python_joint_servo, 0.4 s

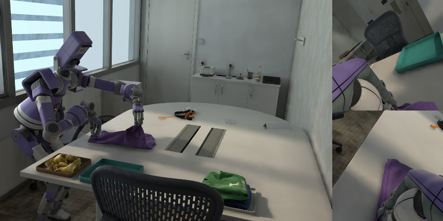R joints 68 34 -58 134 54 -87 0, 328 -16 39, -4 -17 -98, 20 97 -17, 0, tips 13 45 125, 23 51 126, 3 47 125, -13 47 122. L joints 109 27 -75 79 88 -44 -15, 639 -32 160, 14 -24 -96, -48 83 -28, 0, tips 14 -39 125, 21 -50 125, 4 -48 125, -12 -47 122. Torso joints 334. Base. Camera 1359 -1879 782, -27 93 -26, 95 29 6
right.servo_j([1.195, 0.594, -1.009, 2.334, 0.940, -1.524, 0.005])
right.gripper.move(0.000)
right.move_thumb(0.013, 0.045, 0.125)
right.move_index(0.023, 0.051, 0.126)
right.move_middle(0.003, 0.047, 0.125)
right.move_ring(-0.013, 0.047, 0.122)
left.servo_j([1.901, 0.469, -1.306, 1.373, 1.540, -0.770, -0.262])
left.gripper.move(0.000)
left.move_thumb(0.014, -0.039, 0.125)
left.move_index(0.021, -0.050, 0.125)
left.move_middle(0.004, -0.048, 0.125)
left.move_ring(-0.012, -0.047, 0.122)
torso.move(0.334)
base.move(0.000, 0.000, 0.000)

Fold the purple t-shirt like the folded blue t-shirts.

right.servo_j([1.193, 0.615, -0.997, 2.345, 0.955, -1.520, -0.002])
right.move_thumb(0.019, 0.074, 0.111)
right.move_index(0.018, 0.030, 0.116)
right.move_middle(0.005, 0.038, 0.120)
left.servo_j([1.881, 0.354, -1.372, 1.286, 1.487, -0.690, -0.224])
left.move_thumb(0.018, -0.069, 0.111)
left.move_index(0.019, -0.031, 0.117)
left.move_middle(0.005, -0.040, 0.120)
